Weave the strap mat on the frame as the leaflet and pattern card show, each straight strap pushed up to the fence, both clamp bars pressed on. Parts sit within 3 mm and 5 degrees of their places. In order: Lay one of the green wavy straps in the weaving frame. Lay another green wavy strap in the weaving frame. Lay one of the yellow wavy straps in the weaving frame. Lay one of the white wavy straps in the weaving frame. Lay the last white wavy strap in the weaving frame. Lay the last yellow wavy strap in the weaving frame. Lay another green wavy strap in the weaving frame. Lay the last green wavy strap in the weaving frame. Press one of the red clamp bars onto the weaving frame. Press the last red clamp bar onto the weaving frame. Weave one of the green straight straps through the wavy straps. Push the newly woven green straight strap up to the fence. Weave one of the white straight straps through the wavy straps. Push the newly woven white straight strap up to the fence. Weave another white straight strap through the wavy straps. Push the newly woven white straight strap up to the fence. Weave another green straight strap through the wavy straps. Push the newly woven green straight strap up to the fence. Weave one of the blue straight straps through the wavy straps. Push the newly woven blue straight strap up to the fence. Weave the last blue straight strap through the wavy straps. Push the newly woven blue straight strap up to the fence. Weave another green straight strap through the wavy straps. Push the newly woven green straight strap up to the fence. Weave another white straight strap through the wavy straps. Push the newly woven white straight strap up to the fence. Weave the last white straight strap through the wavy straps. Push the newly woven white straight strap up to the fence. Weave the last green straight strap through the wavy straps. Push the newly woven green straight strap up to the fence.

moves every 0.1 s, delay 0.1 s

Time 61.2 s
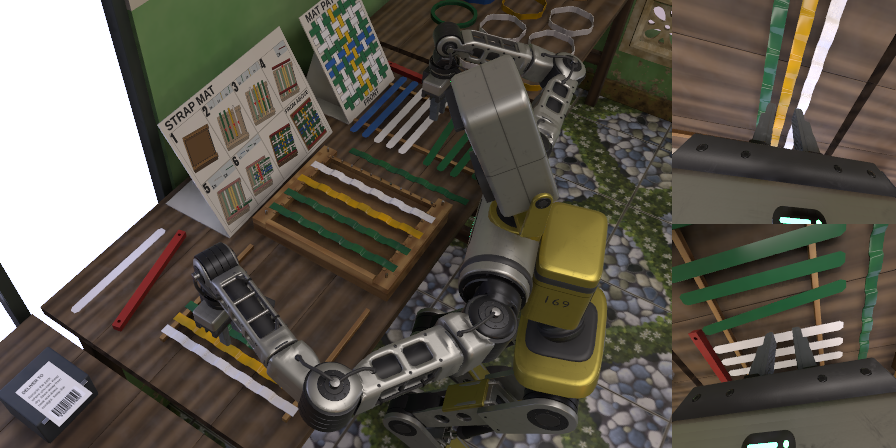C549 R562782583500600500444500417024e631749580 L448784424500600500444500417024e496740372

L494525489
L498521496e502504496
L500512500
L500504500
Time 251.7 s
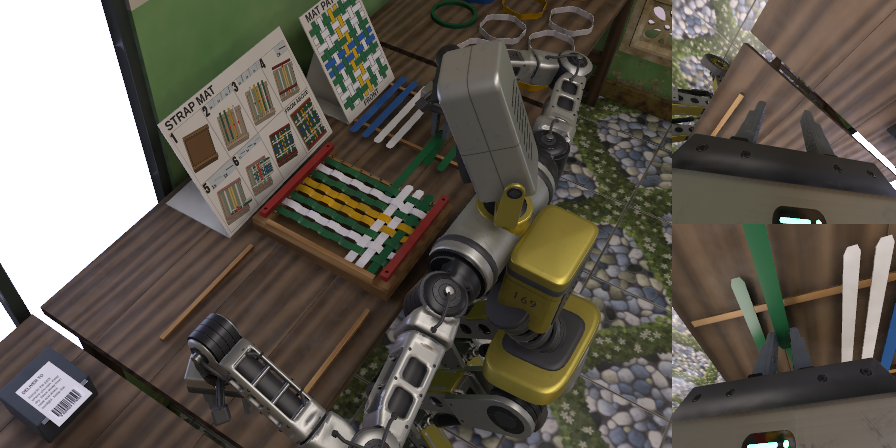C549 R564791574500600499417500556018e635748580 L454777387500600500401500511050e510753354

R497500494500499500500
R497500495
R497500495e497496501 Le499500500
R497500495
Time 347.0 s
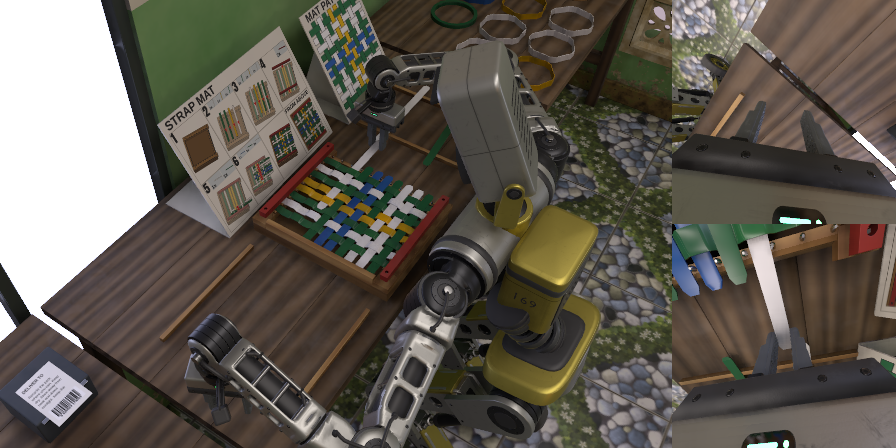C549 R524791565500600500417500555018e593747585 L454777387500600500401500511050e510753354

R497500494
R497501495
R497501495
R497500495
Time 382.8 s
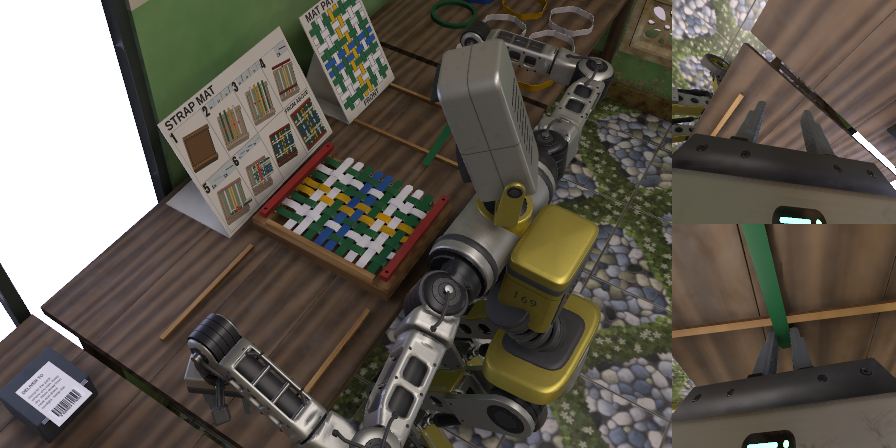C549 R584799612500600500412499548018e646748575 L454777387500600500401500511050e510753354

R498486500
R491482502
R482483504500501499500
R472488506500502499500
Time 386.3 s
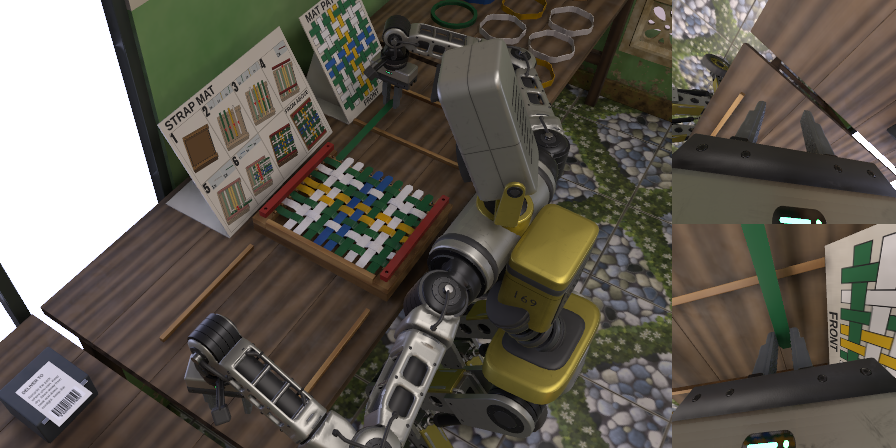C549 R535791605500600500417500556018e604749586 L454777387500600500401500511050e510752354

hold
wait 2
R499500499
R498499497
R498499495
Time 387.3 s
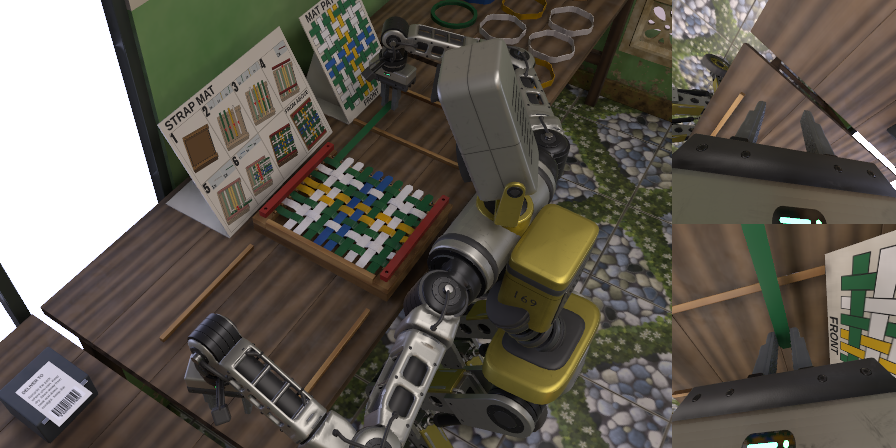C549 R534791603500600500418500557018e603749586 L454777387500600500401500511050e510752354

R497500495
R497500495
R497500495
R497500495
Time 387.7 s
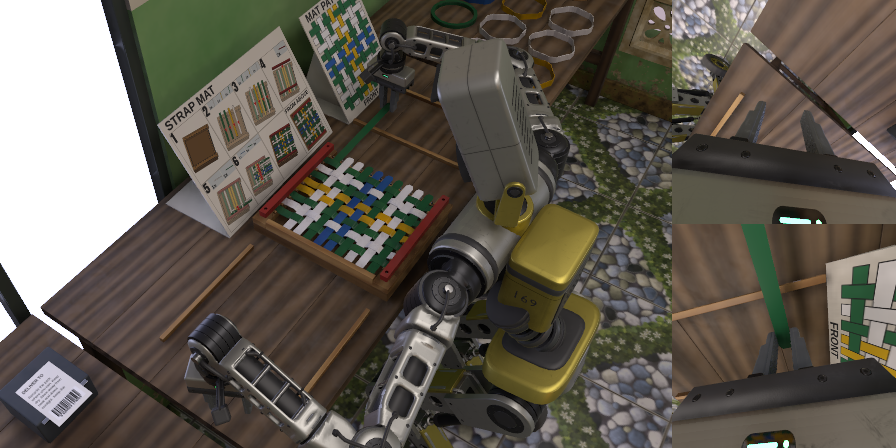C549 R533790601500600500418500557018e602749586 L454777387500600500401500511050e510752354

R497500495
R497500496
R497500496
R496500496
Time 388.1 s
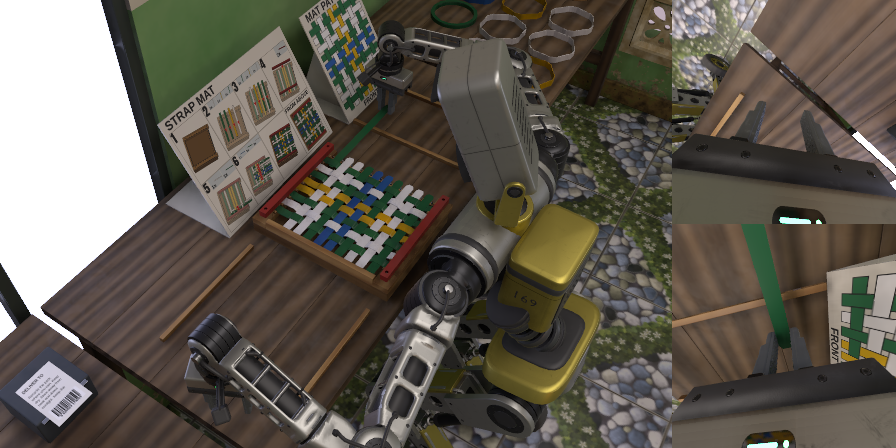C549 R532790599500600500418500557018e601749586 L454777387500600500401500511050e510752354

R496500496
R497500496
R497499496
R496499496
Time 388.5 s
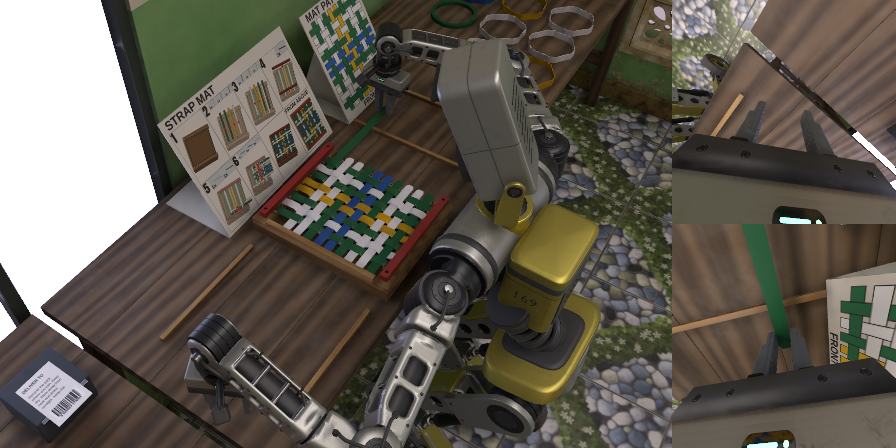C549 R530790597500600500418500557018e600749586 L454777387500600500401500511050e510752354

R496500496
R497500496
R497500496
R497500495e498496500 Le500501500
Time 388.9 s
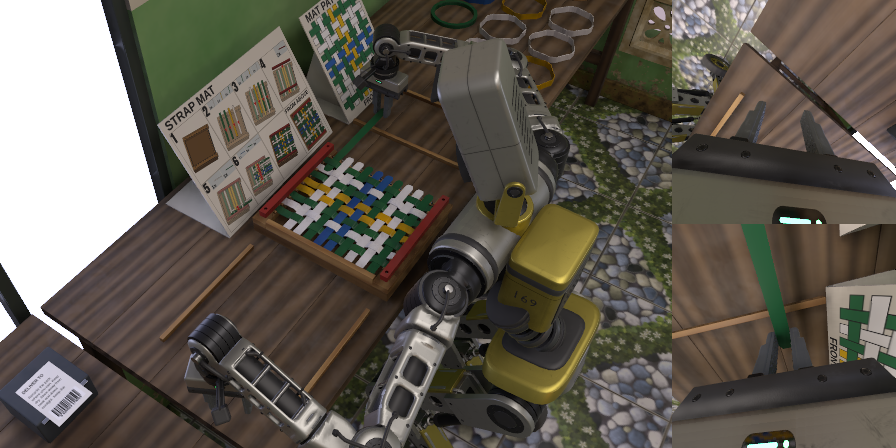C549 R529790595500600500418500557018e599749586 L454777387500600500401500511050e510752354

R497500495
R497500495
R496500495
R496500495
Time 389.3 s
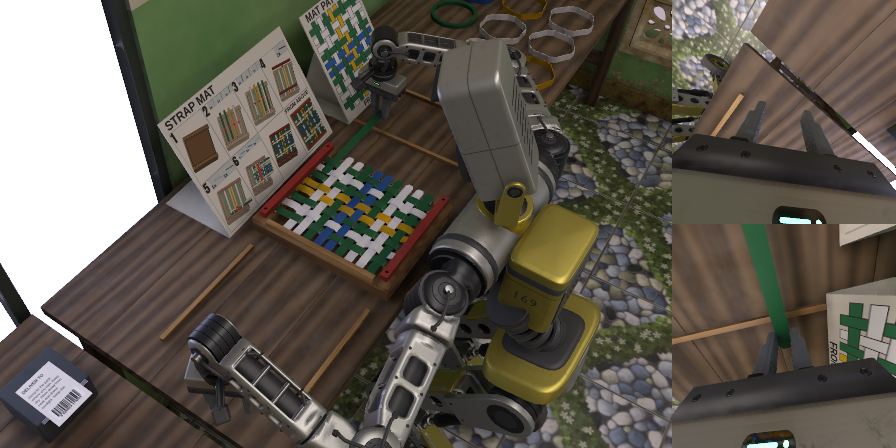C549 R527790593500600500418500557018e598748586 L454777387500600500401500511050e510753354

R497500495
R497500495
R497500495
R497500495
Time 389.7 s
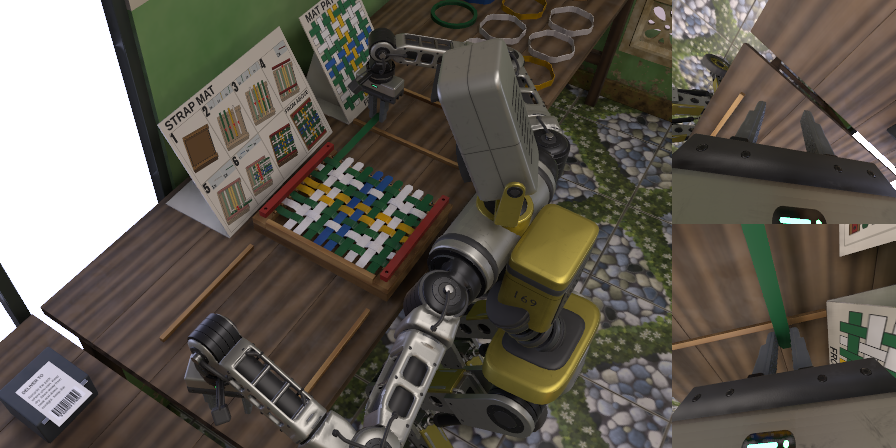C549 R526790591500600500418500557018e597748585 L454777387500600500401500511050e510753354

R497500495
R497500495
R497500495
R497500495
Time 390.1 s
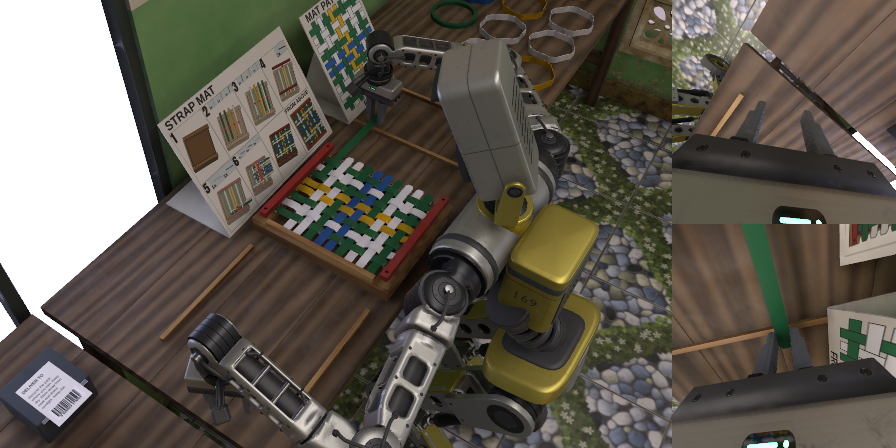C549 R524790589500600500418500557018e595748585 L454777387500600500401500511050e510753354

R497500496
R497500496
R497500495
R497500495
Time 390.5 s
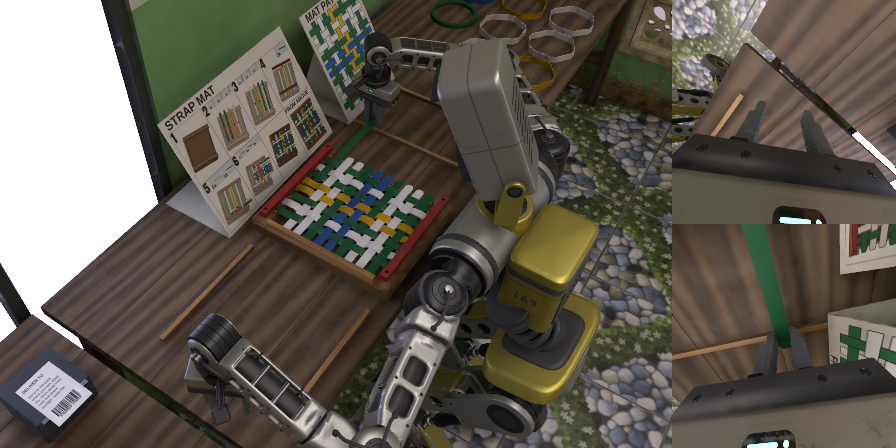C549 R523790587500600500418500557018e594748585 L454777387500600500401500511050e510753354

R497500495
R497500495
R497500495
R497500496
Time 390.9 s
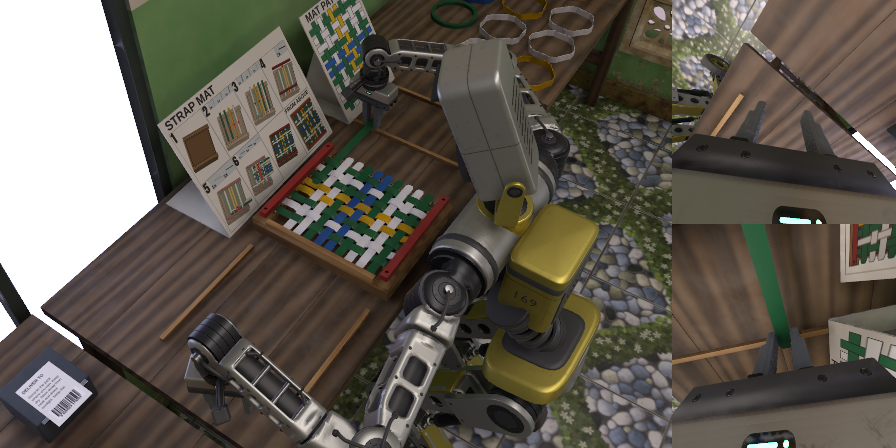C549 R522790584500600500418500557018e593748585 L454777387500600500401500511050e510753354

R497500496
R496501495
R496501495
R497500495
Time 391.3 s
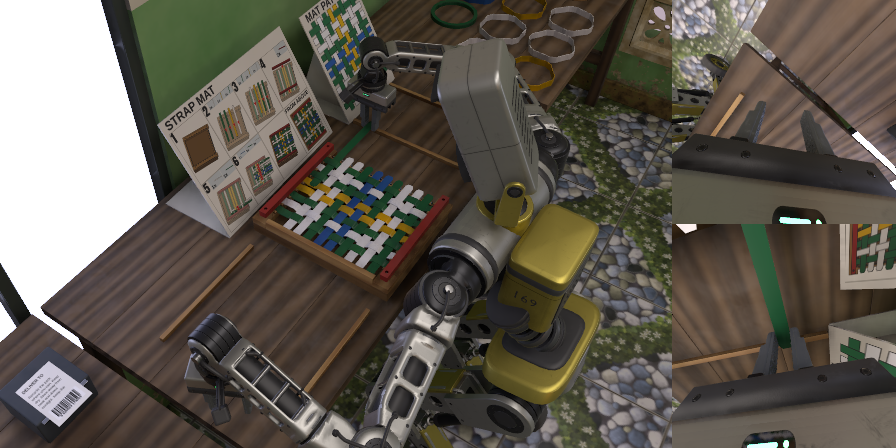C549 R520791583500600500418500557018e591748585 L454777387500600500401500511050e510753354

R497500495
R497500495
R496500495
R496500495
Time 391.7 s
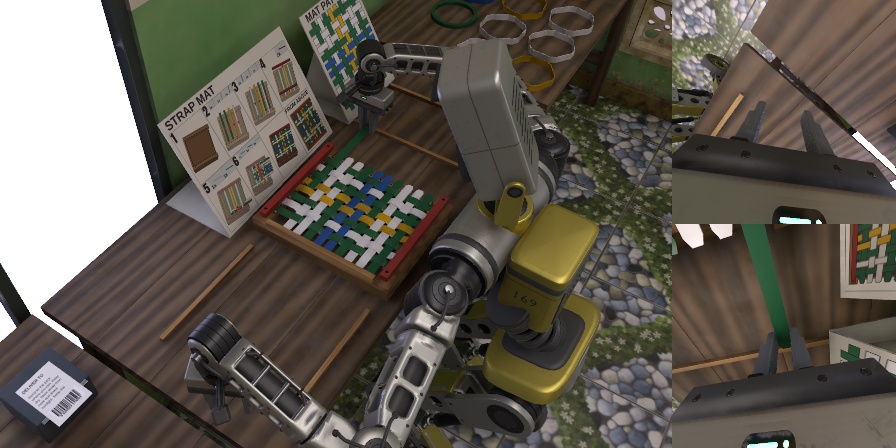C549 R519791580500600500418500557018e590748584 L454777387500600500401500511050e510753354

R497500495
R497500495
R497500495
R497500495
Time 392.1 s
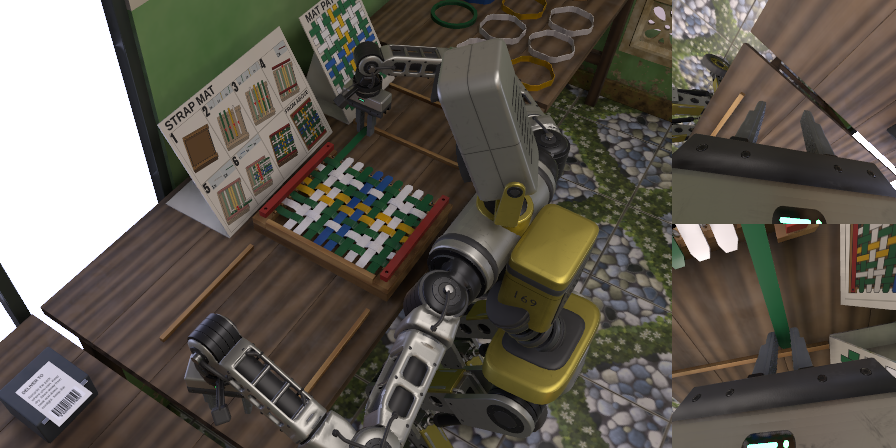C549 R518791578500600500418500557018e588748584 L454777387500600500401500511050e510753354

R497500495
R497500495
R497500495
R497500495
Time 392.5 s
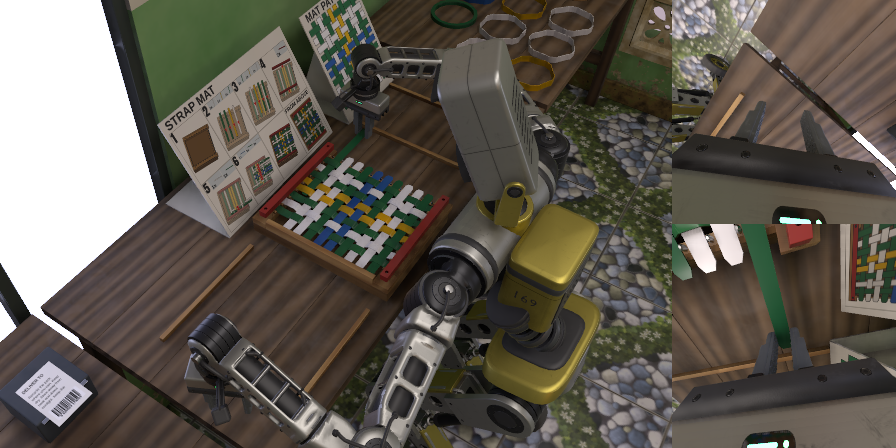C549 R516791576500600500418500557018e587749583 L454777387500600500401500511050e510753354

R497500496
R497500496
R497500496
R497500495
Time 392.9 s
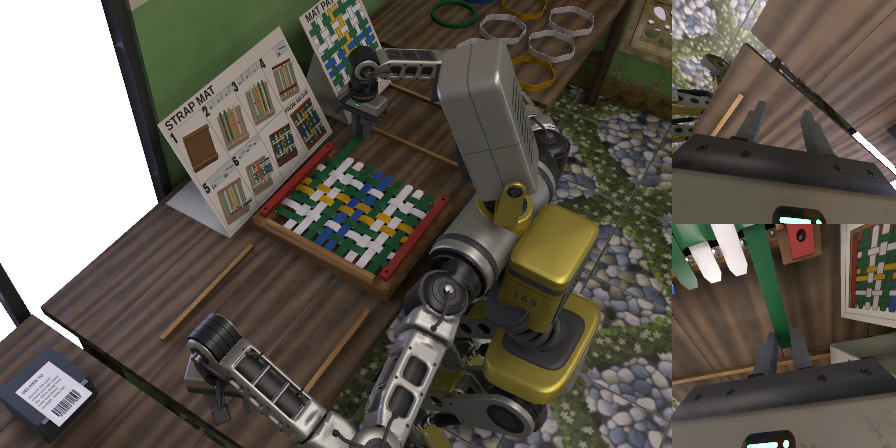C549 R515791574500600500418500557018e585749583 L454777387500600500401500511050e510753354

R497500495
R496500495
R496499495
R496499496
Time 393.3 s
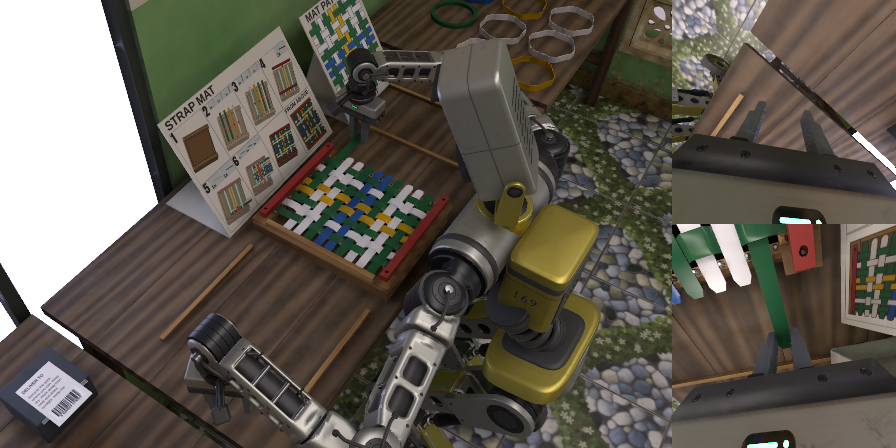C549 R514791572500600500418500557018e584749583 L454777387500600500401500511050e510753354

R497500496
R496500496
R496500495
R496500495
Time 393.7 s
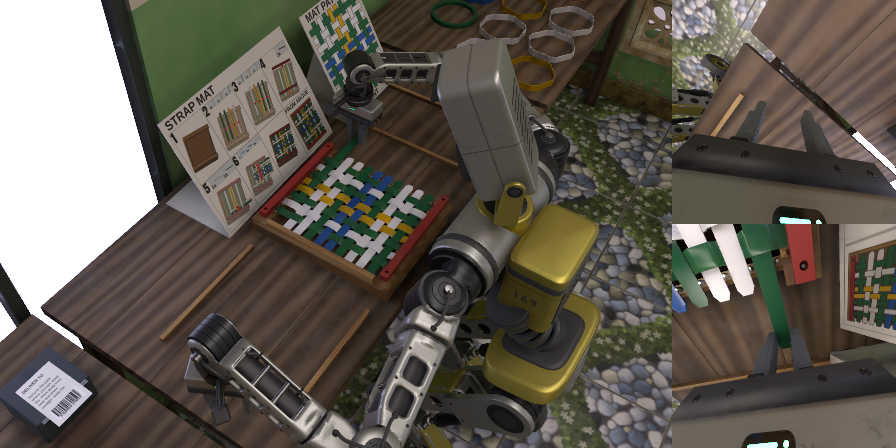C549 R512791570500600500418500557018e582748582 L454777387500600500401500511050e510753354

R497500495
R497500495
R497500494
R496500494
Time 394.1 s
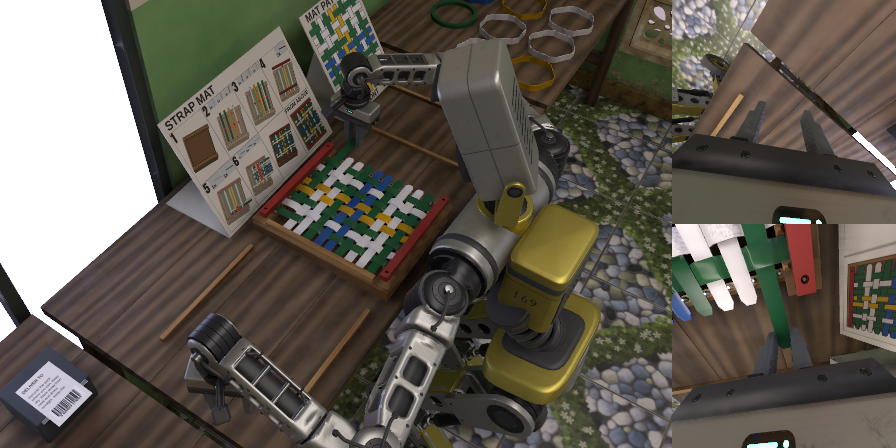C549 R510791568500600500418500557018e580748581 L454777387500600500401500511050e510753354

R496500495
R497500496
R497500495
R497499495
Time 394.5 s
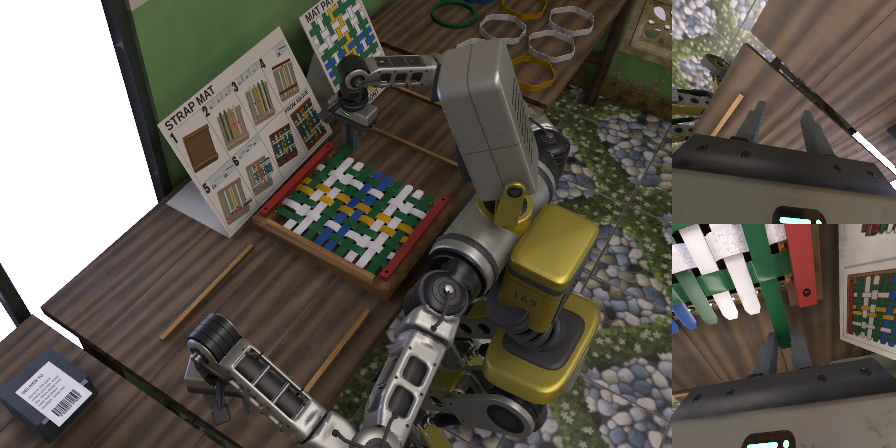C549 R509791566500600500418500557018e578748581 L454777387500600500401500511050e510753354

R497499496
R497500496
R497500496
R497500496
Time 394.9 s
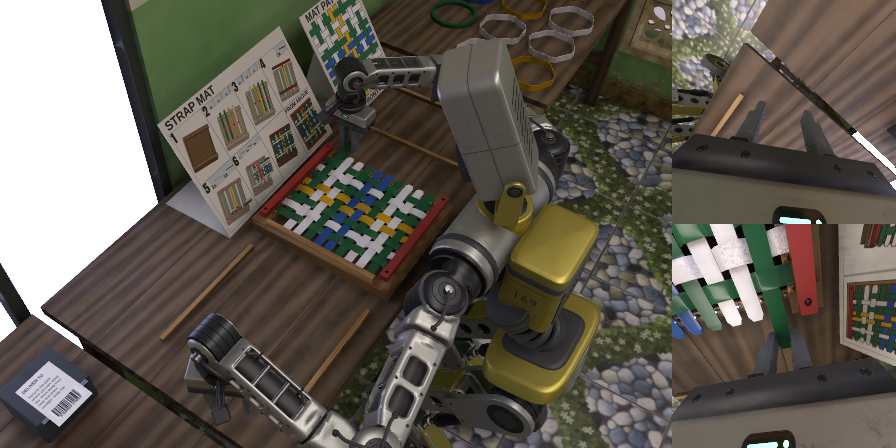C549 R508790564500600500418500557018e576748580 L454777387500600500401500511050e510753354

R497499496
R496499495
hold
hold
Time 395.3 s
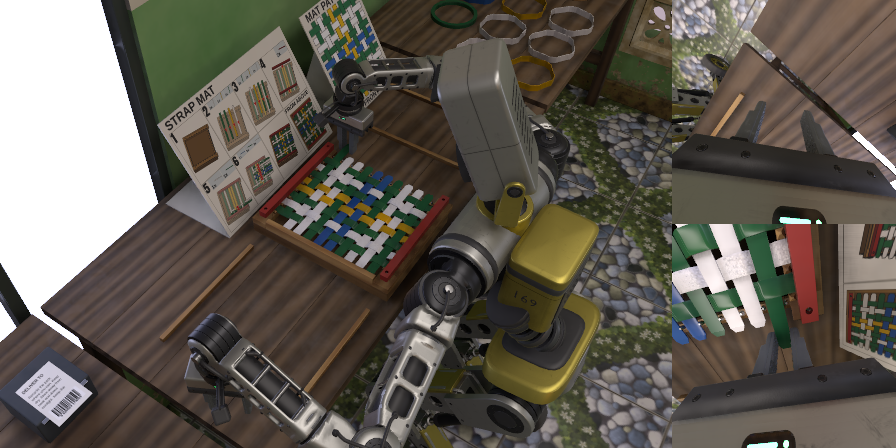C549 R506790562500600500418500557018e575748579 L454777387500600500401500511050e510753354

hold
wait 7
R500500499500500500515
R500500499500500500506
hold
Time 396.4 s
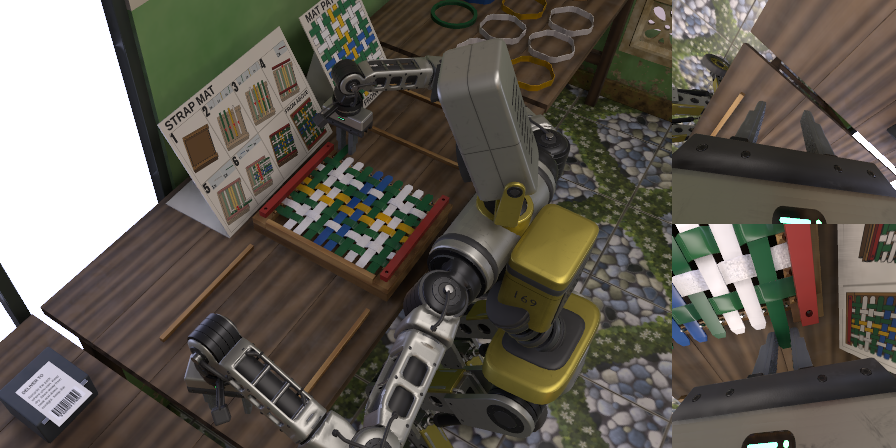C549 R506790561500600501418500557020e575748579 L454777387500600500401500511050e510753354

hold
R502500504
R507501510
R510502514
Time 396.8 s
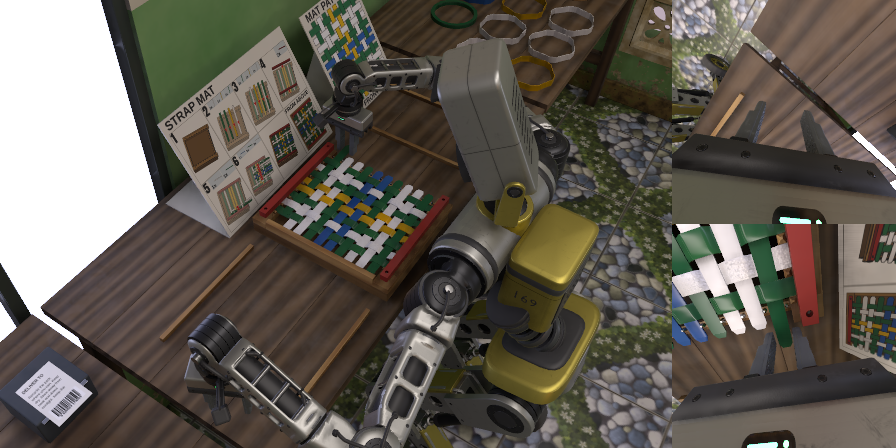C549 R506790562500600500418500557024e575748579 L454777387500600500401500511050e510753354

R511502515
R508502512
R504501506
hold
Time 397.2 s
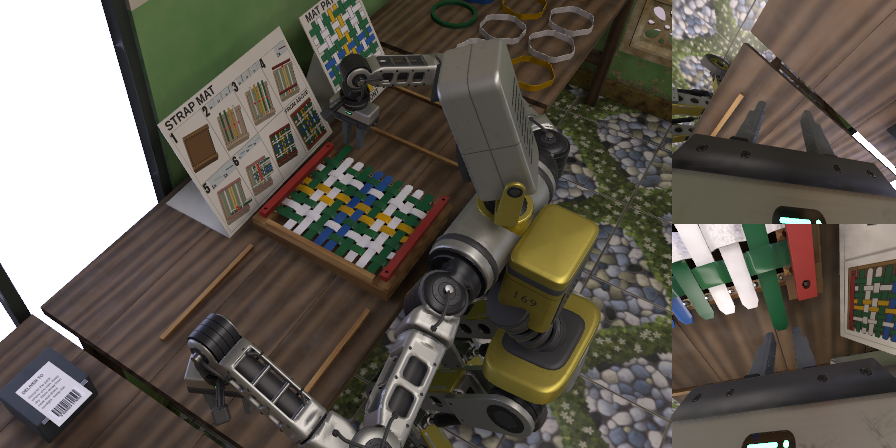C549 R510791568500600500418500557024e580749581 L454777387500600500401500511050e510753354

hold
R500500500500500500476
hold
hold
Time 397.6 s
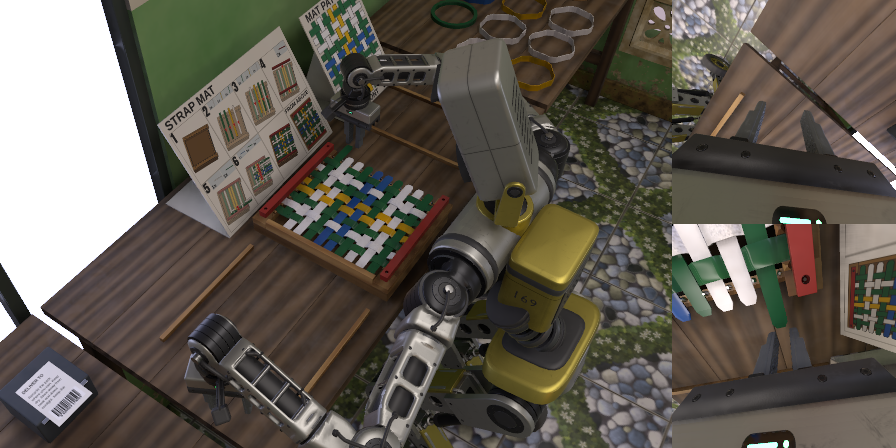C549 R511791568500600500418500557001e580749581 L454777387500600500401500511050e510753354

hold
R500500499
R499500498
R497500497
R497500496
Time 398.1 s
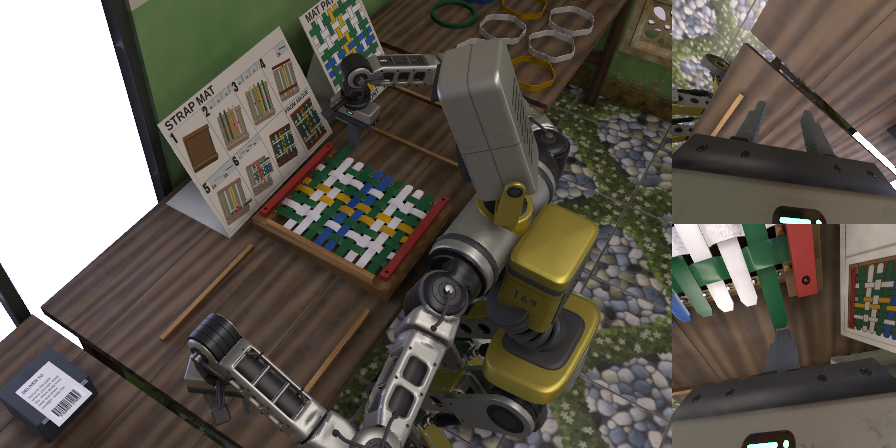C549 R510791568500600500418500557000e580749581 L454777387500600500401500511050e510753354

R497500495
R497500494
R497500495
R497500495
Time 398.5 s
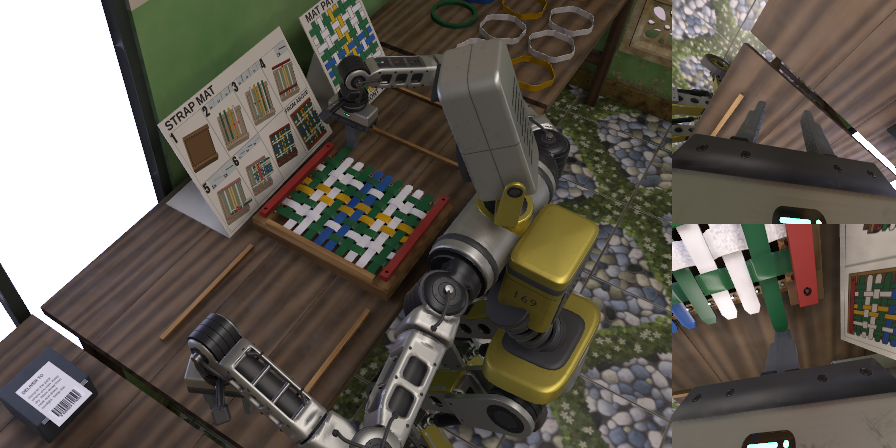C549 R509791566500600500418500557000e578749581 L454777387500600500401500511050e510753354

R497500495
R497500495
R498500495
R498500495
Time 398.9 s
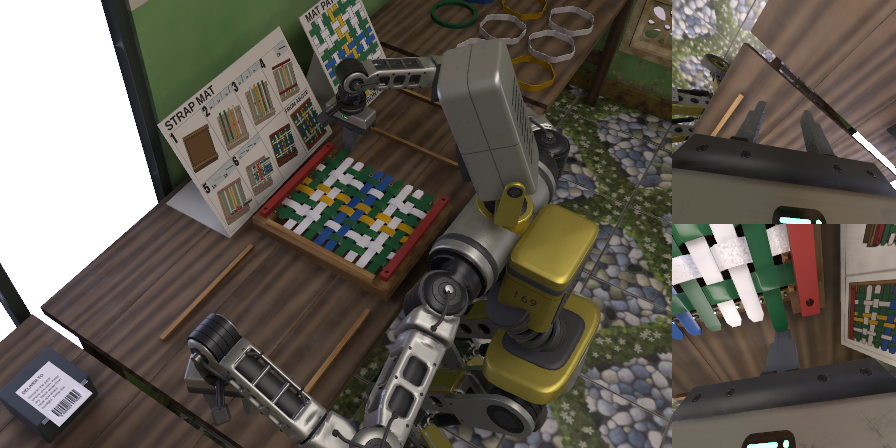C549 R508791564500600500418500557000e577749580 L454777387500600500401500511050e510753354

R497500495
R496500495
R496500496
R497500496
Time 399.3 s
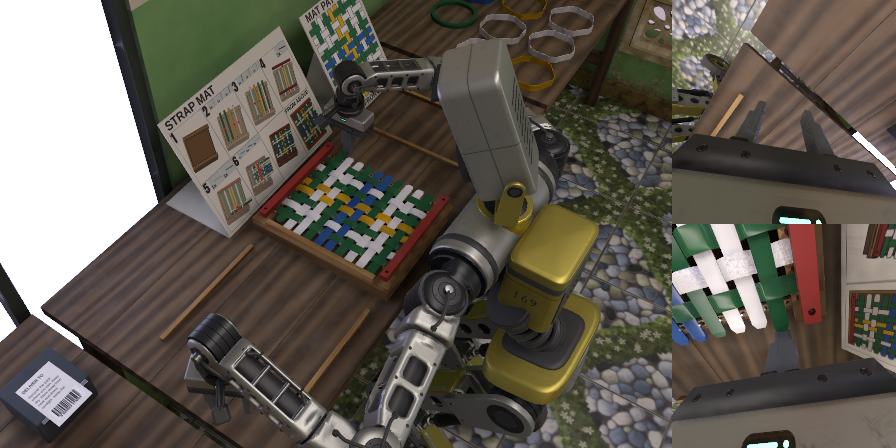C549 R507791562500600500418500557000e575749579 L454777387500600500401500511050e510753354

R497501497
R498501497
R499500498
R499500499
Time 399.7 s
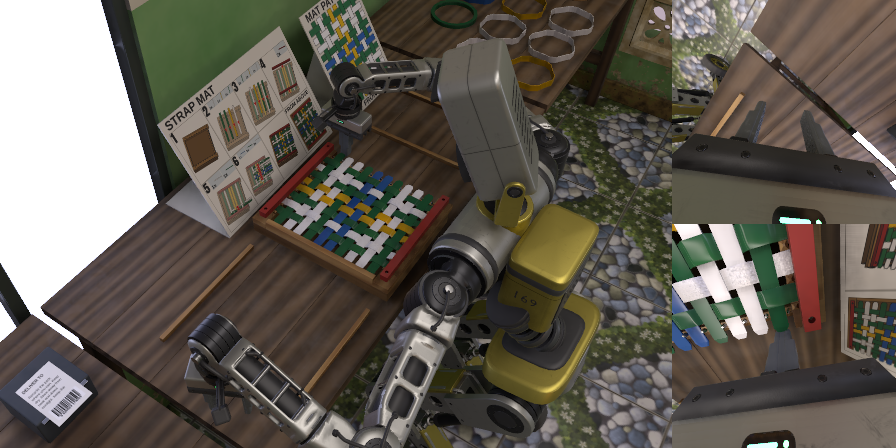C549 R505791560500600500418500557000e574749579 L454777387500600500401500511050e510753354

R499500499
R499500499
R499501498
hold
R500500500
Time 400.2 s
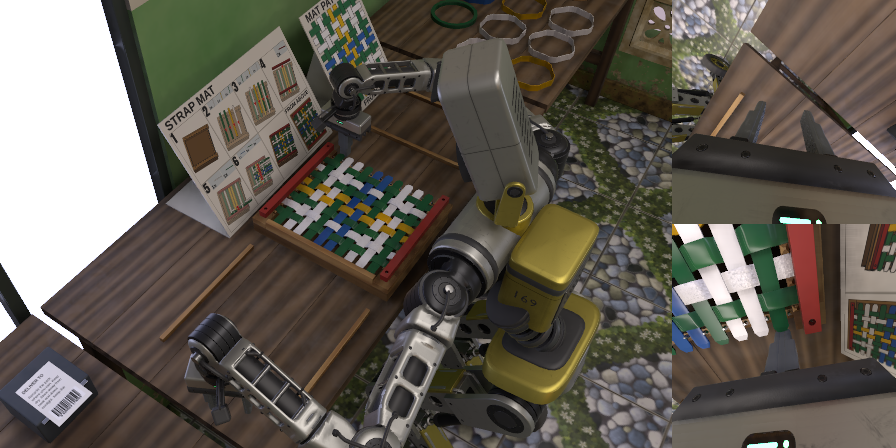C549 R505791559500600501418500557000e573749578 L454777387500600500401500511050e510753354

hold
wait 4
R504499506
R510497513
R516495520
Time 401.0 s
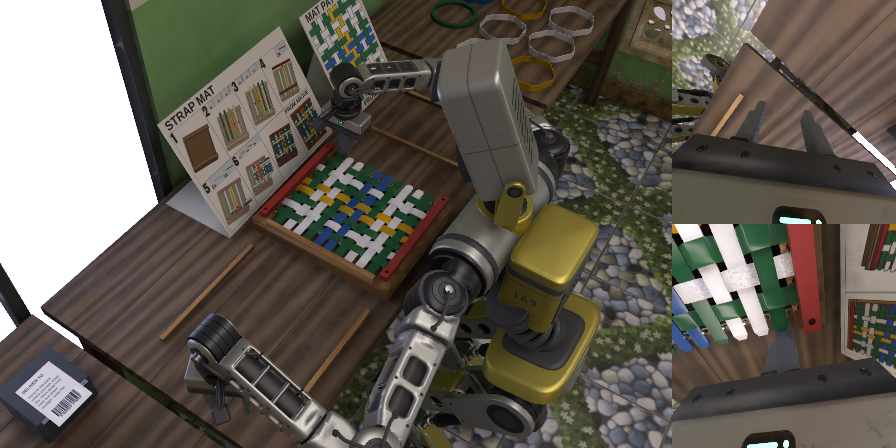C549 R506791560500600500418500557000e574749579 L454777387500600500401500511050e510753354

R521494524500500500540
R528493525500500500540
R535491525500500500540
R538492524500500500540
